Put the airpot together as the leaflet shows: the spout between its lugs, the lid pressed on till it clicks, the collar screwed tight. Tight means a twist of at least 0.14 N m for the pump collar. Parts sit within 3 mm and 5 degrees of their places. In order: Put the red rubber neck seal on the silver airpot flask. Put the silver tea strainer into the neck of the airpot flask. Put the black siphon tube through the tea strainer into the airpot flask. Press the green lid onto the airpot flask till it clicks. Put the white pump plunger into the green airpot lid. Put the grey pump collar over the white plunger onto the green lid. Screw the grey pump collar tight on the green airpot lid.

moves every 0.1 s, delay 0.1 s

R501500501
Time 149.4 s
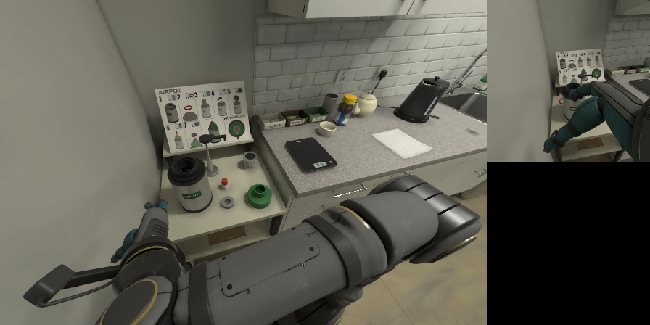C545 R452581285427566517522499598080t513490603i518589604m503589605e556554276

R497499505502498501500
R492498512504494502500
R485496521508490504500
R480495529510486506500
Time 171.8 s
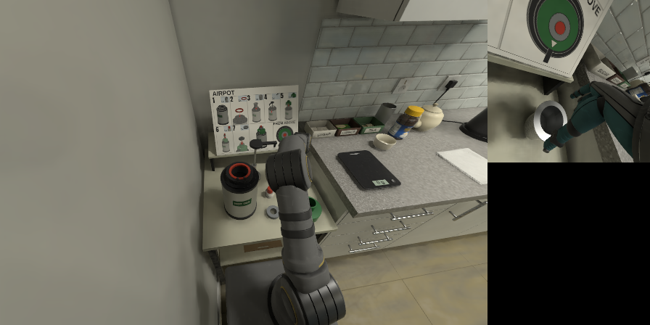C545 R567647403501600501557499582060t513490603i514589604m505536569e525570314

Ri504500500m498541536
Rm499548523
Rm500529508
Rm500517500
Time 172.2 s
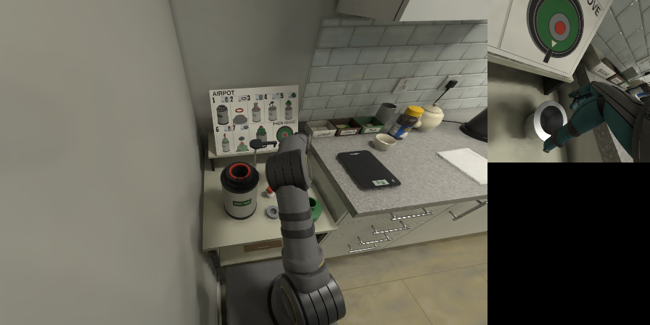C545 R567647403501600501557499582080t513490603i517586605m503583606e525570314

hold
R500501500
R500508500
R499516500
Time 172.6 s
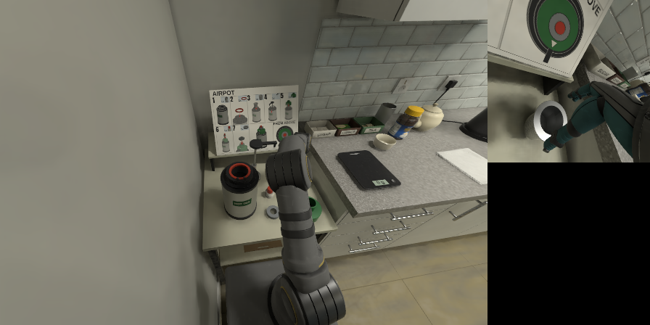C545 R567647403501600501557499582080t513490603i517585605m503590605e525570314

R499522500
R500524500
R500521500
R500516500
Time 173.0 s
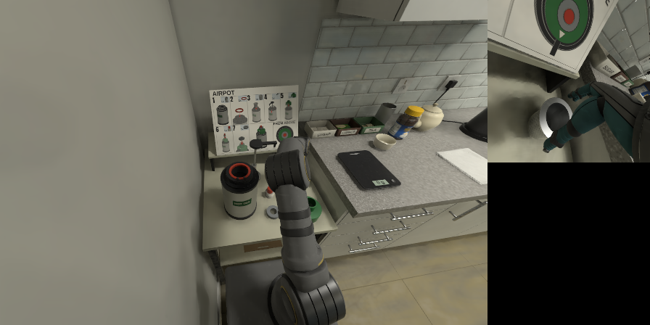C545 R567654403501600501557499582080t513490603i517585605m503590605e525573316

R500510500
hold
hold
hold
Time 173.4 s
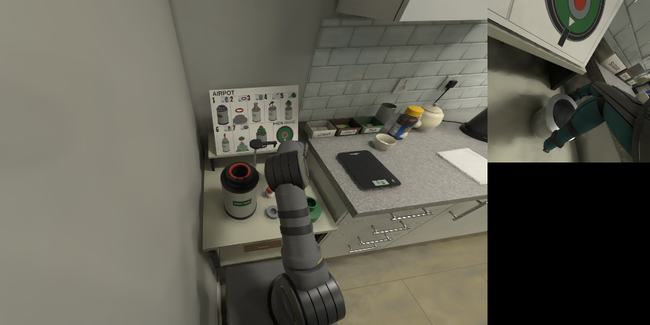C545 R567657403501600501557499582080t513490603i517585605m503590605e525574317

hold
Rt500505501i500497500m500494500
Rt500510501i500491500m500489500
Rt500508501i500493500m500488500
Rt499502501i500505499m500501500
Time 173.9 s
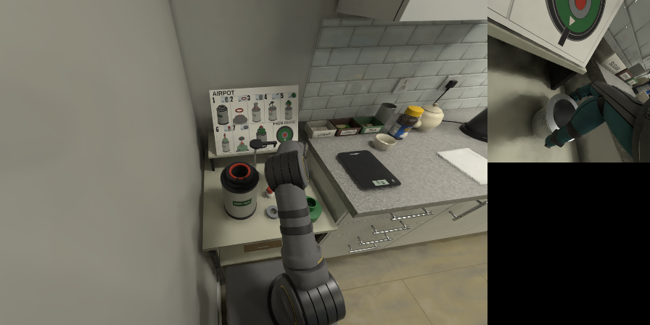C545 R567657403501600501557499582071t513496604i517579606m503580605e525574317

Rt500505501i500504500m500504500
Rt500509502i500498501m500502500
Rt500511501
Rt500510501i500495501m500498500
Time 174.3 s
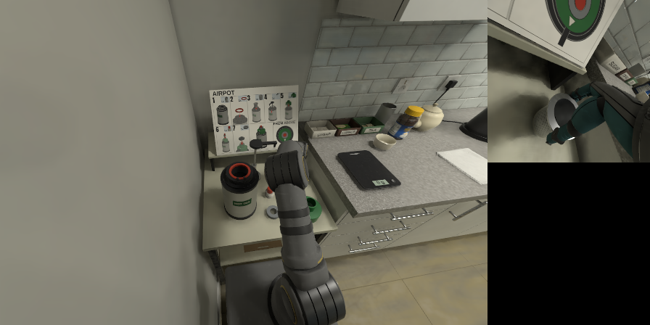C545 R567657403501600501557499582072t513498605i518583606m503582605e525574317

Rm500498500
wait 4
Rt501511501i499494501
hold
hold
R498489499
R495476496
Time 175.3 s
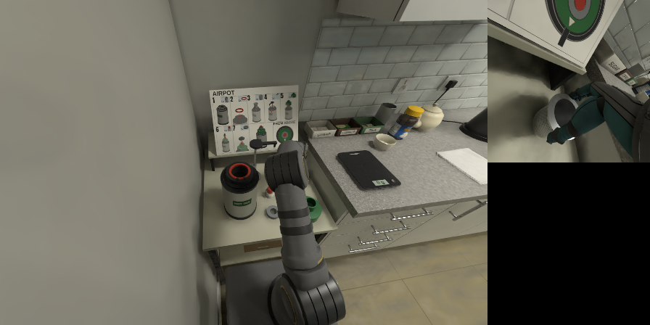C545 R567656403501600501557499582070t513499605i518583606m503581605e525573316

R485462490
R475454483
R465450477t500505499i500500499m500497500
R460447473500501500500t499491498i501511497m500498500
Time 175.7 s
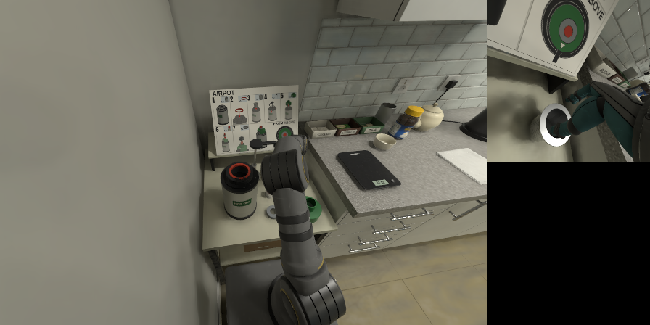C545 R559641398501600502557498582053t514510606i517573608m503579605e521566308

R458447471t499495498i501506497m500495500
R457447470500502500500t499497499i501501497m500495500
R457448470i500496498m500495500e484480453
R456448470499503500500t500503500i500504500m500499500
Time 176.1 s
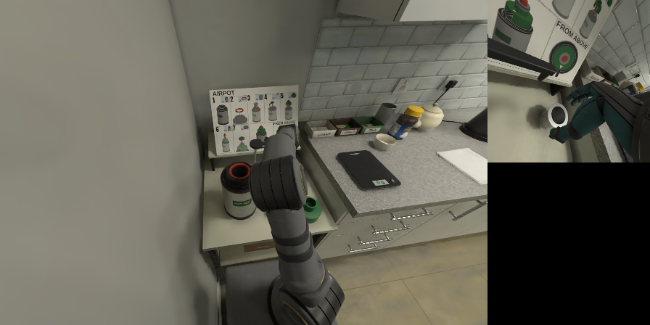C545 R547626390501600502558498582057t513505604i518576605m503574605e515558293

R456448470t500508500i500500501m500497500
R456448470499503500500t500499500i500496500m500499500
R456448470t500497500i500495499
R455449470499503500500t500496500i500497499
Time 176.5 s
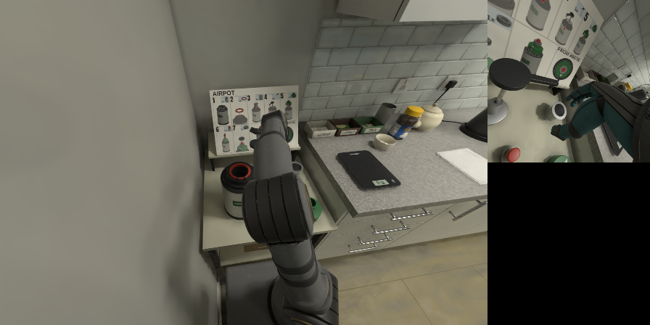C545 R533610380501600502560498580053t513507604i518574606m503573605e513553279

R454449469
R454450468499503500500
R452452467
R451455467500503500500
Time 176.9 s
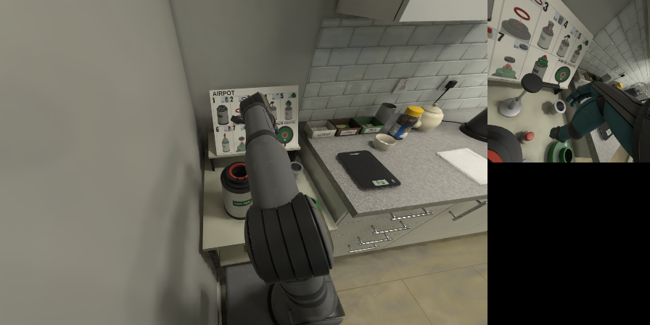C545 R516593369501600502562498578054t513506604i518573605m503573605e513552270

R449461466
R449470466500502500500
R456489470499502500500
R465506476499502500500
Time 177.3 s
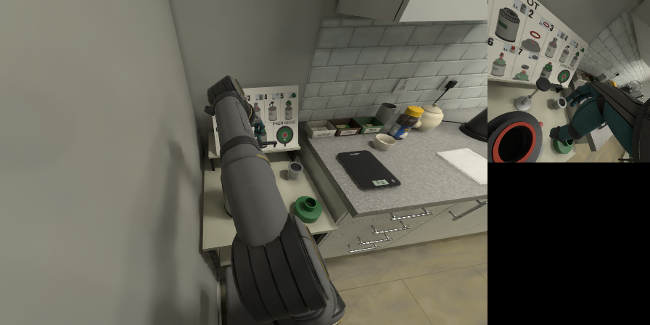C545 R501585359501600502564498577054t513506604i518573605m503573605e509553263

R478518485
R488520492
R496515497
hold
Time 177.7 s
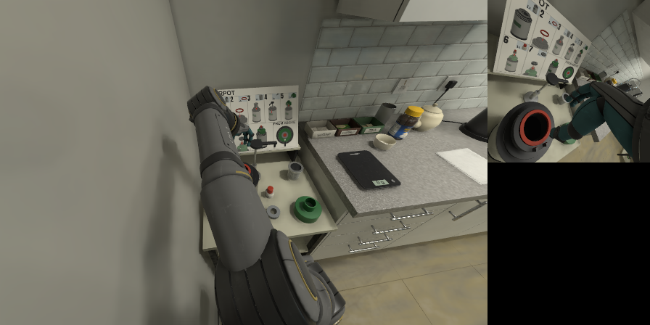C545 R497590356501600501565498576054t513506604i518573605m503573605e507555260

hold
hold
hold
R506493504t500497500i500502500m500503500
R513489508t500492500i500508500m500508500
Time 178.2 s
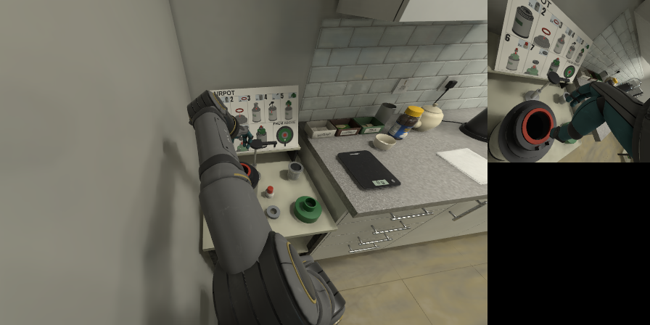C545 R497590356501600501565498576055t513505604i518573605m503573605e507555260

R526498516500499500500t500487500i500513500m500513500
R537513524t500487499m500514500
R546527529500498500500i500507499
R550534531500498500500
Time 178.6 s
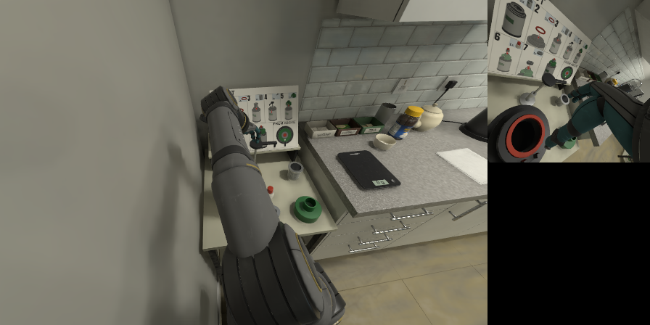C545 R506592362501600501564499577080t513491604i518587605m503589606e509554264

R551537531500497500500i500502499
R551539531
R551540532501497500500
R551540532501497500500
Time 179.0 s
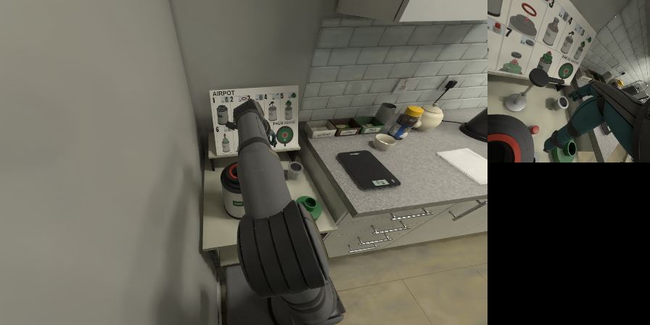C545 R524606373501600501562499579080t512490603i518586605m503590605e512552271

R551540532
R550540531501497500500
R550541531
R550542531501497501500
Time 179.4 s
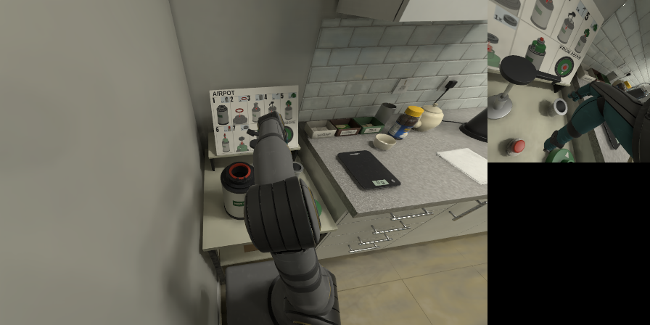C545 R540619383501600501559499581080t512490603i518586605m503590605e514554283

R550543531
R550543530501497500500
R548543529
R546543528
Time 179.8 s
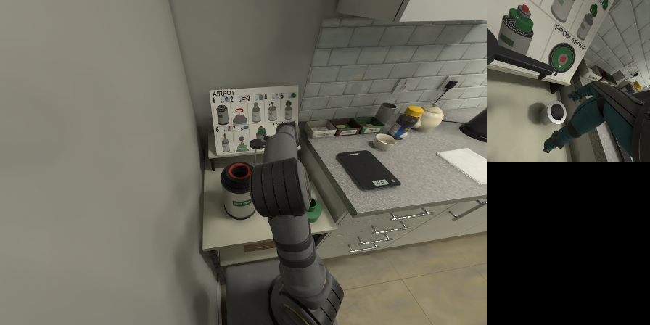C545 R553630392501600501557498582080t512490603i518586605m503590605e517559297

R540541524
R534538520
R524532514500500501500
R516526510
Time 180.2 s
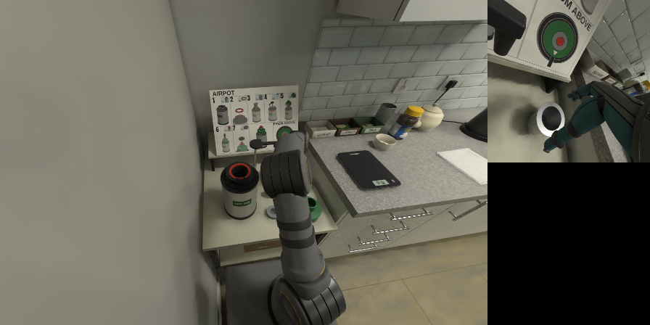C545 R565644399501600501557499582080t512490603i518586605m503590605e523565308

R509516506
hold
R501503501
hold
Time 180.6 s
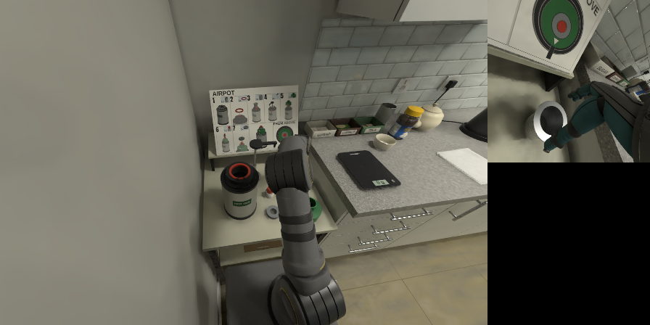C545 R566647400501600501557499582080t512490603i518586605m503590605e524567311

hold
hold
R500507500
R500515500
R500522500
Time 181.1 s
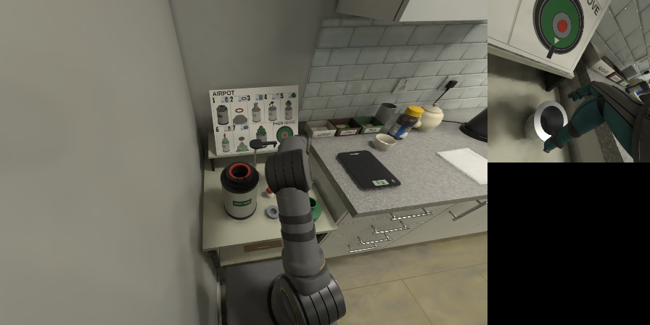C545 R566648400501600501557499582080t512490603i518586605m503590605e524568312

R500524499
R500521500
R500517500
hold
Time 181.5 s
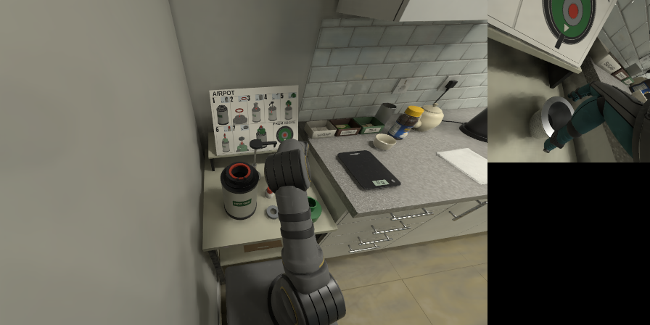C545 R566655400501600501557499582080t512490603i518586605m503590605e525571314

R500505500
hold
hold
hold
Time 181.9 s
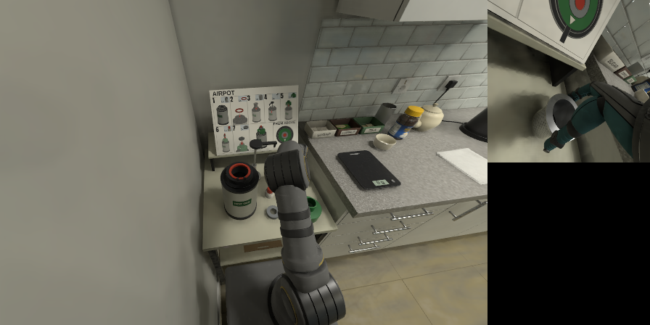C545 R566657400501600501557499582080t512490603i518586605m503590605e525571314

Rt500506501i500499500m500497500
R501500500t500509501i500494500m500491500
Ri500491500m500488500
Rt500501501i500496500m500499500
Rt500505501i500504500
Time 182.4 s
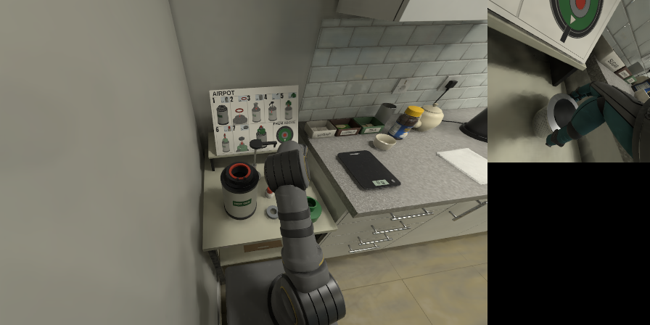C545 R566657400501600501557499582072t513495604i518579606m503580605e525571314

Rt500511502i500503501m500503500
Rt500512501i500498501m500499500
Rt500507501i500493502
Ri499491502
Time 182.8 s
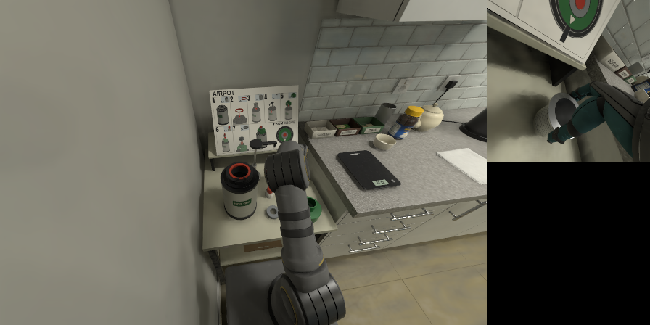C545 R566657400501600501557499582071t512500605i518585606m503583605e525571314

Rt501507500m500499500
hold
hold
hold
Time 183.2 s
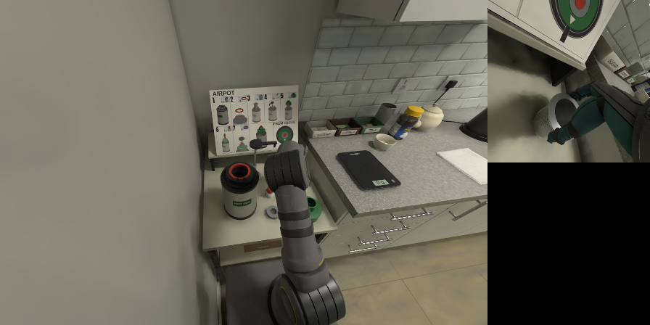C545 R566657400501600501557499582070t513500605i517583606m503582605e525571314

R500487500t501509501i500491501m500498500
R500473499
R498454499
R497441498
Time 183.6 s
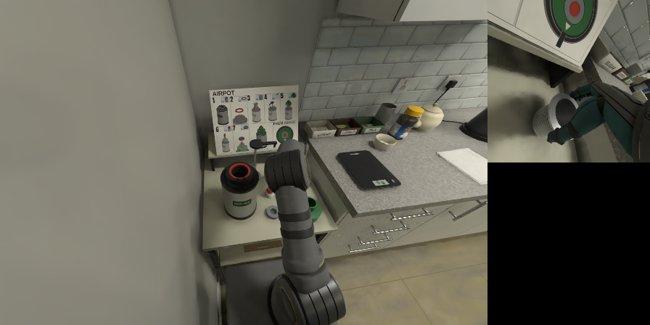C545 R566648399501600501557499582068t513500605i518581606m503581605e524568312

R493433496
R489429493
R483429489
R478431485
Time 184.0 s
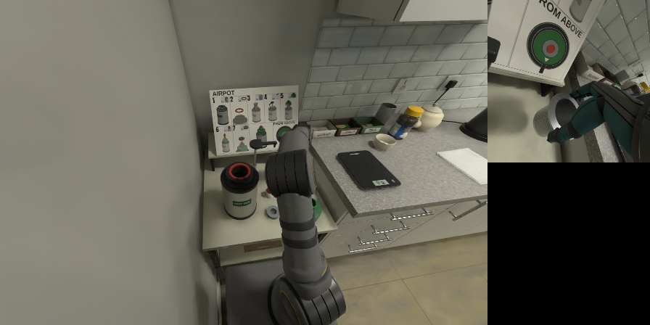C545 R562626397501600502557498582068t513500605i518581606m503581605e523561303

R471435481
R466439478500501500500e492482463
R459445474500502500500
R453451471500503500500
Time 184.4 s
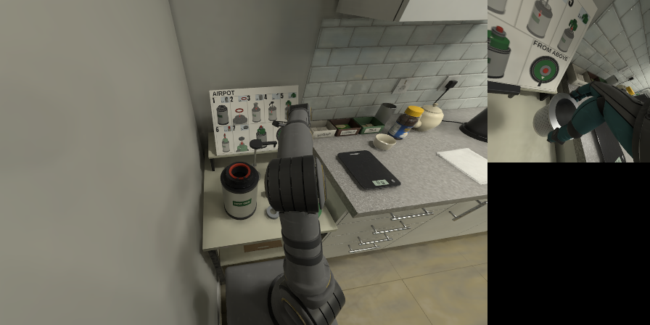C545 R552609391501600502557498582068t513500605i518581606m503581605e521555291

R449458468499504500500
R445465465499504500500
R443472464499504500500
R441477463
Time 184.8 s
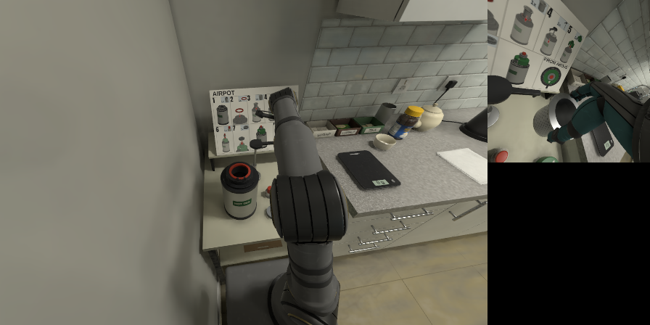C545 R533596379501600502561498579068t513500605i518581606m503581605e523550279

R440481462499503500500
R439483462499503500500
R439485462500504500500
R440486462t499509500m501498500
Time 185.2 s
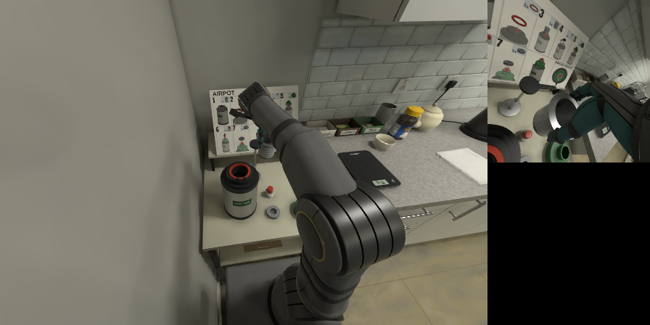C545 R516591369501600501563498577068t513500605i518581606m503581605e531548273

R445490465500502500500
R452495469
R463502477499501500500
R474506484
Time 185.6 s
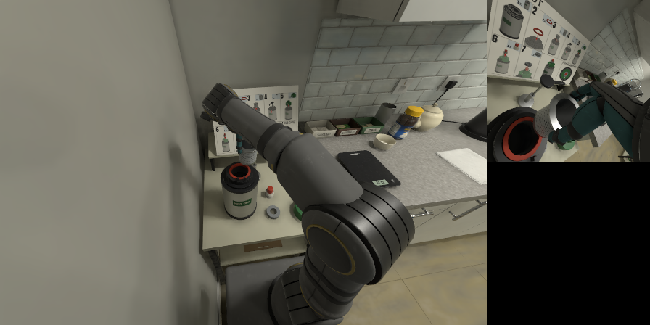C545 R500589358501600502565498576068t512500604i518581606m504581605e531548273

R485506491t502509501m500499500
R493504496
hold
hold
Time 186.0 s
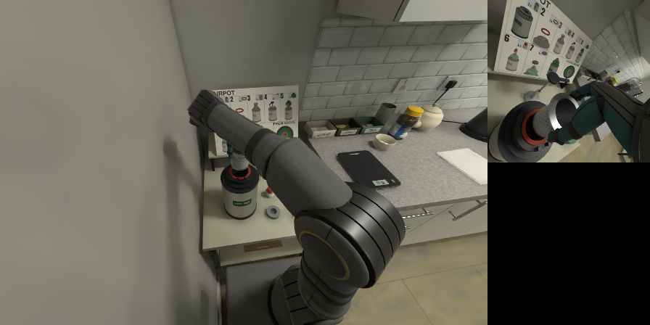C545 R497591356501600501565499576068t513500605i518581606m504581605e530548272

R501500500
hold
hold
R501504500
R501508500
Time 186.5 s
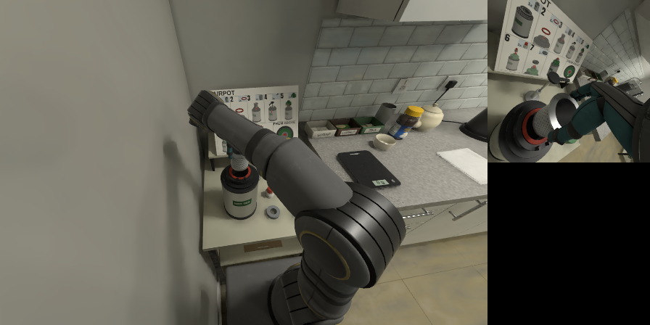C545 R497591356501600501565499576068t513500605i518581606m504581605e530548272

R501512500
R501514500
R500515501
R500516500
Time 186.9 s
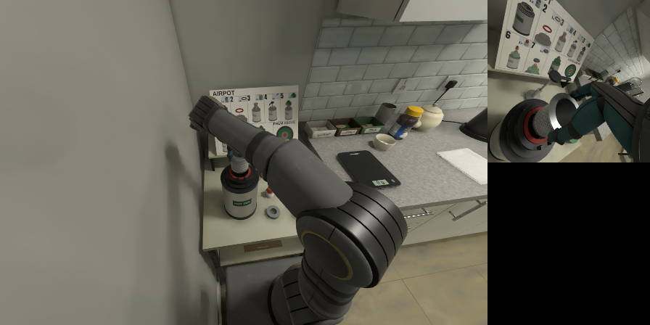C545 R497595356501600501565499576068t513500605i518581606m504581605e530548272

R500516501
R501517500
R500518501500500499500
R500520501
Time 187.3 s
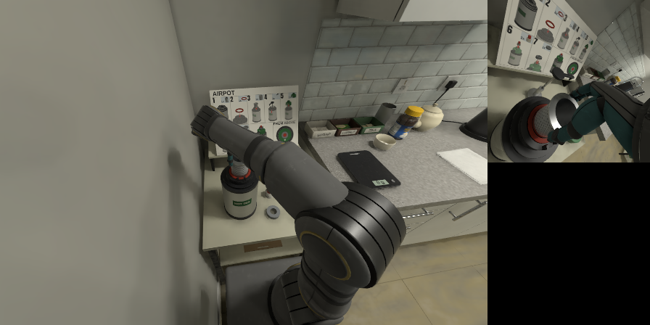C545 R497601356501600501565498576068t513500605i518581606m504581605e530548272

R499522501499500498500
R499524501
R500523501
R500521501
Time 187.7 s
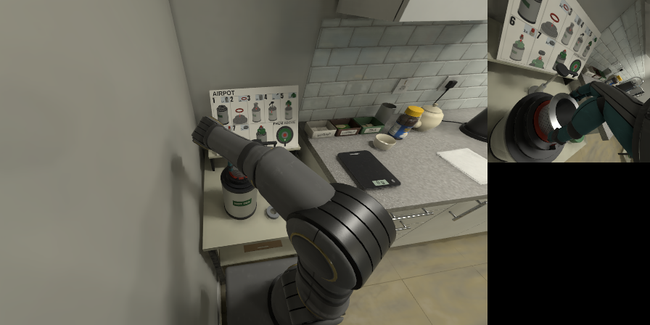C545 R496607356503600500565498576068t513500605i518581606m504581605e526549272

R501517501
R501513501
hold
R501504501
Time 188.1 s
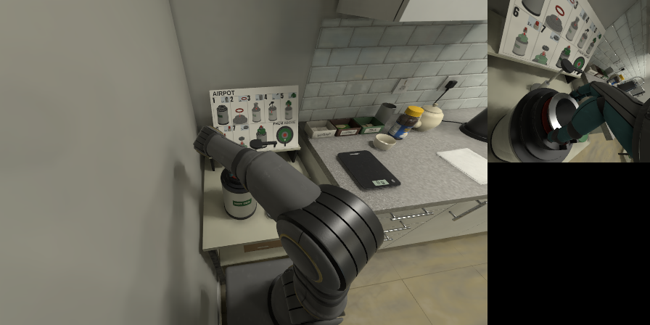C545 R496613356503600500565498576068t513500605i518581606m504581605e524549272

hold
hold
hold
R501501500t500504501i500496501
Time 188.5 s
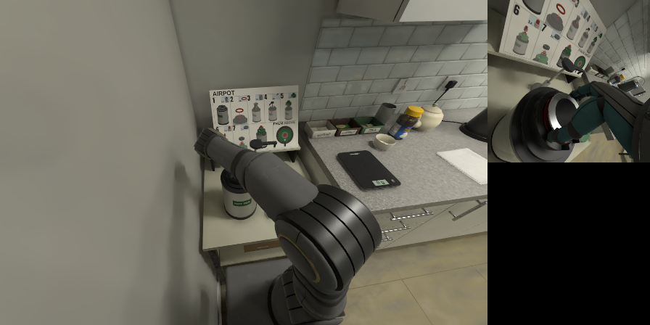C545 R496613356503600500565498576068t513500605i518581606m504581605e524549272

Rt499500500i500500501m500499500
R501500500t500499500i500501500m500501500
R501496501t500499500i500501500m500502500
R501483502501497501500t500498500i500501500m500503500
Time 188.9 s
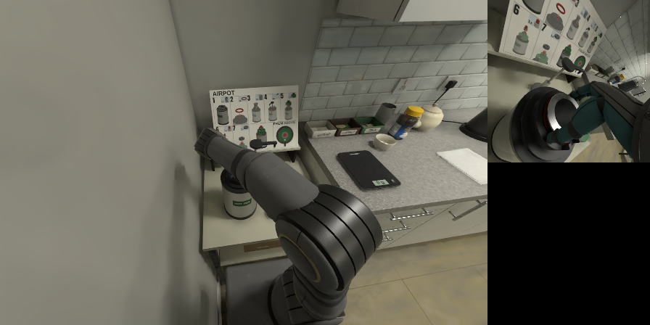C545 R496613356503600500565498576072t513498605i518583606m504582605e524549272

R502467505503494502500t500498500i500502499m500503500
R507454513505489505500t500492499i500504499m500507500
R512446522506484508500e549499508
R517444532507481511500i500505499e548501510
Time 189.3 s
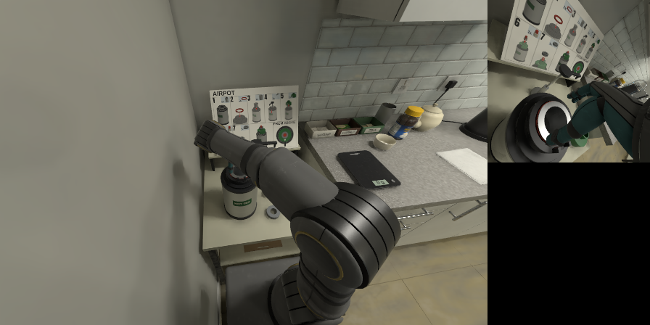C545 R497601359498600504557497582080t513491604i518586605m504588606e534548273

R520445540507479512500e540503511
R522448545507479512500e529504512
R523450548507478513500e523506517
R524453551507478514500e526511528
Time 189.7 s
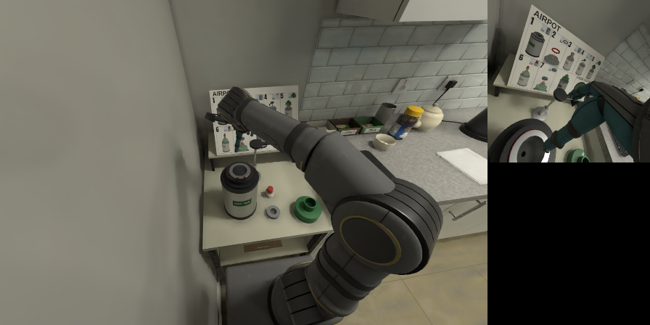C545 R502586370485599509540498592080t513490603i518589604m504589606e545549277

R526460555506478514500e533518542
R526483557505478514500e538527551
R526509556504478514500
R521537547503478514500
